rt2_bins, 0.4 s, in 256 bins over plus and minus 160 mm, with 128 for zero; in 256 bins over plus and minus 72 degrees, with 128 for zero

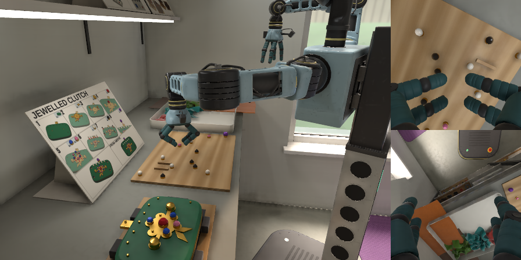R 365 -248 327, 0 0 -100, 0 100 0, 112, tips 19 -66 131, 19 66 131, -19 66 131, -19 -66 131. L 406 368 82, -12 9 -99, 61 79 0, 21, tips 19 19 109, 19 -19 109, -19 -19 110, -19 19 109. Base. Camera -167 1001 476, 58 -73 -36, -78 -62 0

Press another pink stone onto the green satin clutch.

0 128 128 128 128 128 128 0 128 128 128 128 128 128 128 128 128 128 128 128 175 80 111 128 128 102 207 128 128 128 128 128 128 128 128 128 128 128 128 128 128 128
